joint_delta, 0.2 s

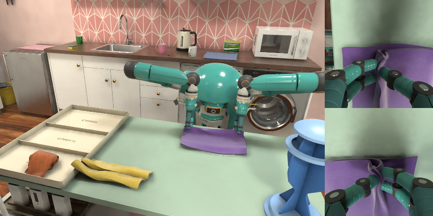R joints 139 67 -82 133 -77 84 93, 394 -99 843, 13 0 -99, -99 -6 -13, 1, tips 0 -9 143, 12 11 146, -12 9 145. L joints 140 76 -83 141 -75 83 97, 371 140 843, 13 0 -99, 99 6 13, 1, tips 0 8 143, 12 -10 145, -12 -9 145. Torso joints 279. Base. Camera 1436 46 1408, -88 -24 -41, -27 96 1

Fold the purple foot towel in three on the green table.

R494499497515497496512499t500520489i500482492m500484493 L496492499518496495527499t500482489i500517492m500515493 B500500500
